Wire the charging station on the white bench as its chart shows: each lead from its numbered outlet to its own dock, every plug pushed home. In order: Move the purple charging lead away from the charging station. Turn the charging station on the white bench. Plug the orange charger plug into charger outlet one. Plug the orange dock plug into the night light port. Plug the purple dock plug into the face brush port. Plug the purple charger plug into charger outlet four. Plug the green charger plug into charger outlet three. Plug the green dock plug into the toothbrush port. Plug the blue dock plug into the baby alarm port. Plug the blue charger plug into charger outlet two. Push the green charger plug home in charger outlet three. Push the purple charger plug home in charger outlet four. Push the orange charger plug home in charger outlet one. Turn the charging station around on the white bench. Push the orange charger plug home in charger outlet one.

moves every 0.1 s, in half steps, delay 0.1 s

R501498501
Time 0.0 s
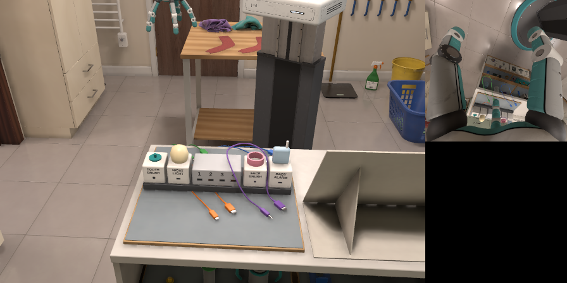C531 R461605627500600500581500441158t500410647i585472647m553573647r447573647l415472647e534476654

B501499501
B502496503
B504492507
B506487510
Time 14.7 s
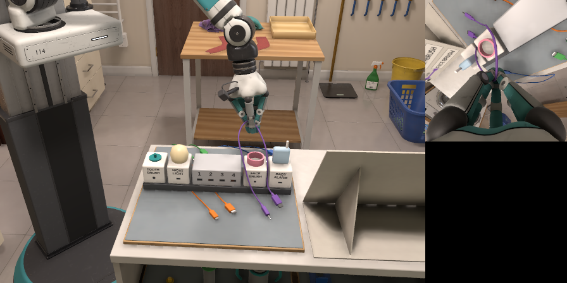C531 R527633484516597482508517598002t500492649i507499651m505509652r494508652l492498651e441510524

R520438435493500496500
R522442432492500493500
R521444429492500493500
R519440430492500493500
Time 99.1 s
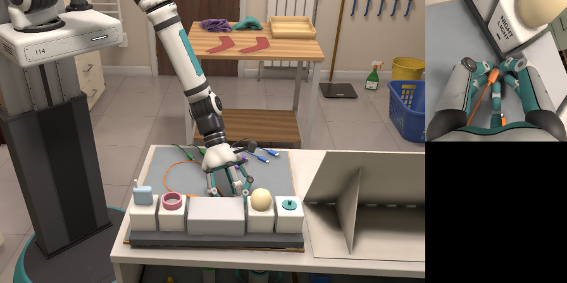C531 R513668448528576441404520480033t500476647i524492646m514520646r486521646l477491647e447534510

Rt500505500i495501500m497496500
R495502504i496501500m497496500
Rt500504500i496502500m497496500
Rt500505500i495502500m497496500
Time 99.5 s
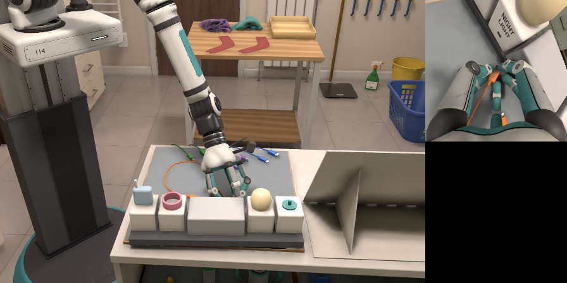C531 R512668448528576441404520480024t500483647i519494647m511515647r488520645l479490646e447534510

Rt500505500i495502500m497496500
Rt500506500i495502500m497496500
Rt500506500i495502500m497496500
Rt500506500i495502500m497495500
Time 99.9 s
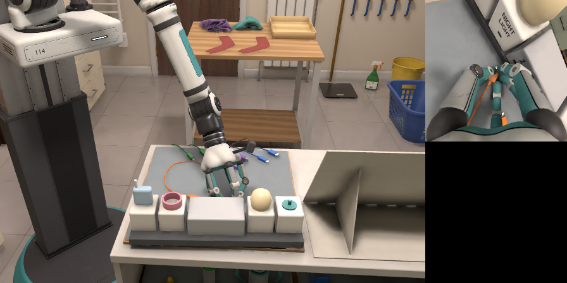C531 R512668448528576441404520480016t500488647i514496647m508511647r488520645l479490646e447534511

Rt500506499i494501499m497495499
Rt500505499i492502500m496493501
Ri491502501m496493501
Rt500505497i492502495m497494495r500497499l502504499
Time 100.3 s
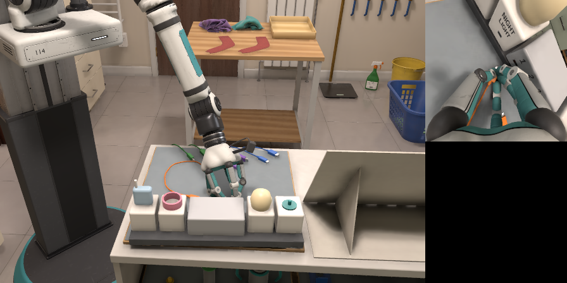C531 R512668449528576441404520480011t500493648i511497649m505509649r488520645l479490646e447534511

Rt500509494i487503489m494489489r503492497l507505496
Rt500512492i482505484m492486485r506488494l512507493
Rt500511493m493486488l512507494
R497492501t500508496i485502491m495487492r503492496l508506496
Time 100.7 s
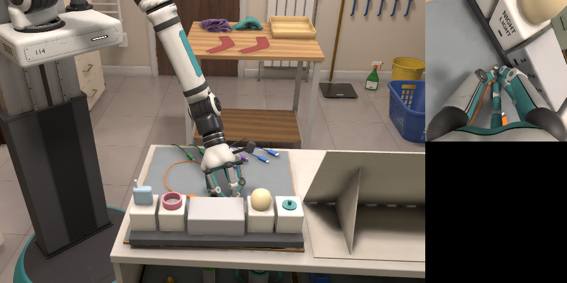C531 R512669449528576441404520480005t500496646i510500648m501508647r490518645l481490645e447534511

R497484501t500508495i484502490m494486491r503491495l509507495
R498472499t500509495i483502489m494485490r503490495
R497468498
R497478498t500508495
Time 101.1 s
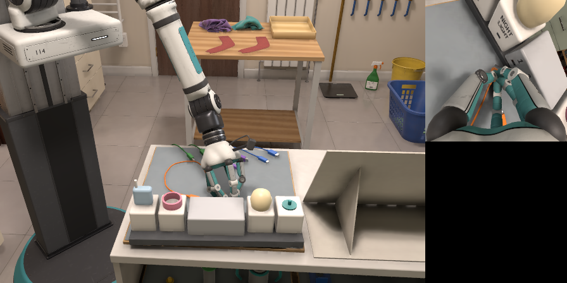C531 R512666449528576441404520480004t500497645i510501647m501508646r491518644l484490644e446532511

hold
R497498501
hold
R497496501
R497492501498502499500
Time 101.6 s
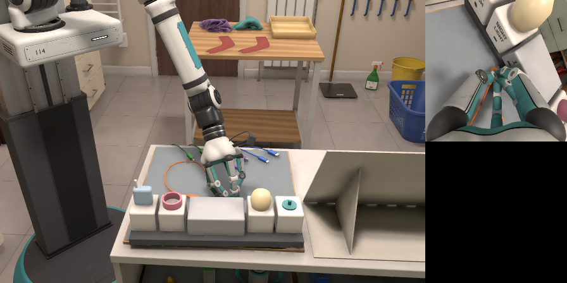C531 R512663449528576441404520480004t500497645i510501647m501509646r491518644l484490644e446530511

R498488503498506499500
R499486506497514498500
R501486510494524499500
R503488514491536499500
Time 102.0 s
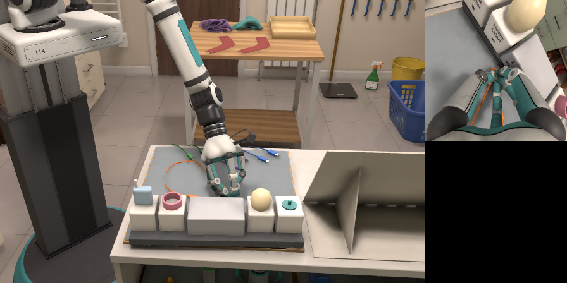C531 R512662449525575438403521485004t500497645i510501647m501509646r491518644l484490644e446529513

R504490516491544499500
R503494514494546499500
R506496506497542498500
R502500497498532499500
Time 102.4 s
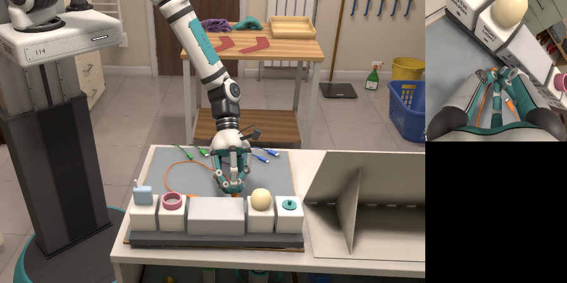C531 R513660452506571430403521513004t500497645i510501647m501508646r491518644l485490644e451535519

R499502490501522498500
R498502487
R498502487500504500500
R498500492
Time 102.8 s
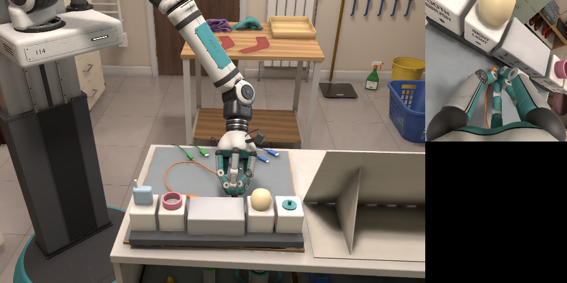C531 R514661450494571430407522530004t500497645i510501647m501509646r491518644l485490644e453541519

hold
hold
hold
R496500491
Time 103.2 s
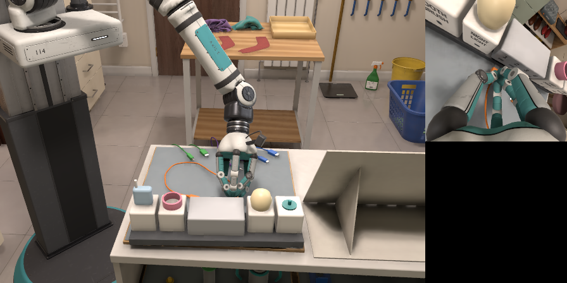C531 R514661449493571430407522531004t500497645i510501647m501509646r491518644l485490644e453542518

R494504483
R494506483
R494502490
R496498495
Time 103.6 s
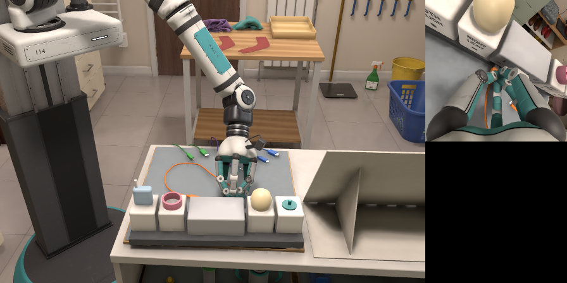C531 R513662446493571430407522531004t500497645i510501647m501509646r491518644l485490644e452543517

hold
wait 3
R498498499
hold
hold
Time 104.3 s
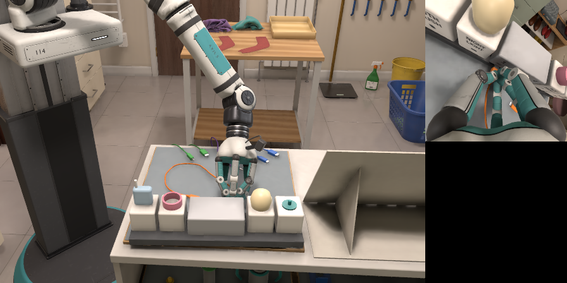C531 R513662446494571430407522531004t500497645i510501647m501509646r491518644l485490644e452543517

R497498498
hold
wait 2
R497496498
R497494498
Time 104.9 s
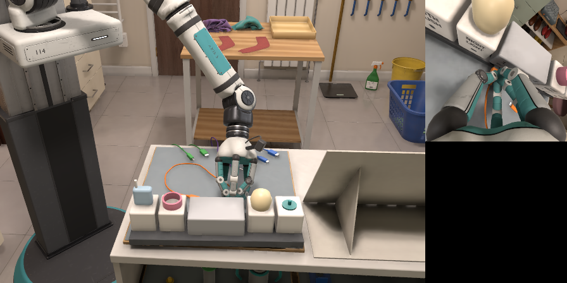C531 R513662445494571430407522531004t500497645i510501647m501509646r491518644l485490644e452544516

R497492498
R497492501
R497498501
hold
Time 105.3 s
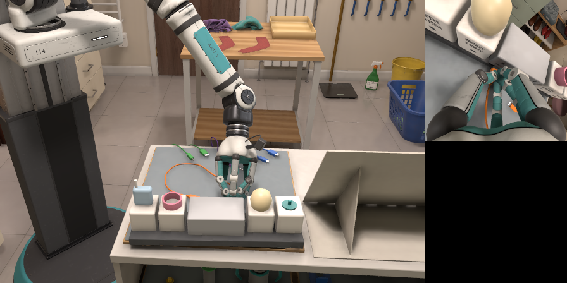C531 R513661445494571430407522531004t500497645i510501647m501508646r491518644l485490643e452543516

hold
hold
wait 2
R497494498
R498490499
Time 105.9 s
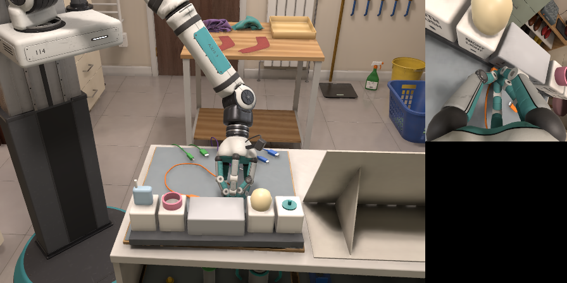C531 R513662445494571430407522531004t500497645i510501647m501508646r491518644l485490643e452543516

R498490499
R497492501
R496494500
hold
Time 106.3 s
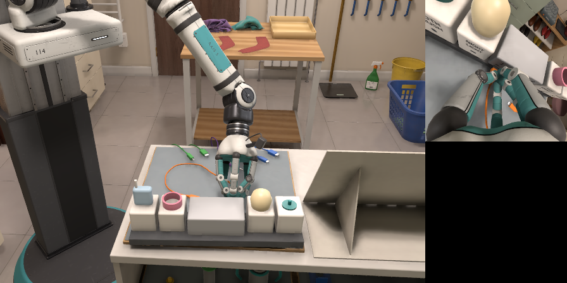C531 R513660445494571430407522531004t500497645i510501647m501508646r491518644l485490643e452542516

hold
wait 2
R498498496
hold
Rr503490495
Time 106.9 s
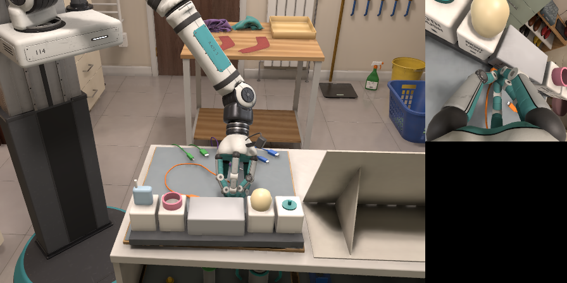C531 R513660445494571430407522531004t500497645i510501647m500508646r491518644l485490643e452542516

R498498496
hold
R496498495
hold
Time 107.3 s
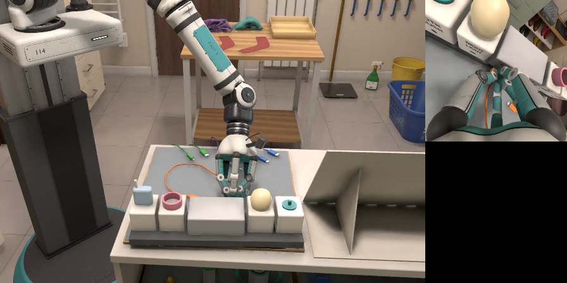C531 R513660445494571430407522531004t500497645i510501647m500508646r491518644l485490643e452542516

hold
hold
R497498501
R498500503
R500500504491500507500
